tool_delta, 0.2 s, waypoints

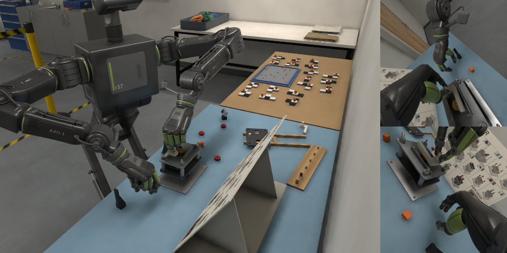R -155 616 687, 0 100 0, 100 0 -7, 31, tips 15 24 125, 24 70 125, 6 69 125, -10 40 66, -21 39 59. L -62 526 783, 1 100 1, 48 -1 88, 0, tips 15 -38 124, 16 -57 125, 6 -45 63, -10 -43 56, -22 -42 51. Base. Camera 673, -1 50 87, 100 2 0

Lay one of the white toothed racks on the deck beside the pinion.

R500500500500500500501t500500500i500500500m500500500r500500500l500500500 L500501504501500500500t502487496i502513495m500500500r500500500l500500500
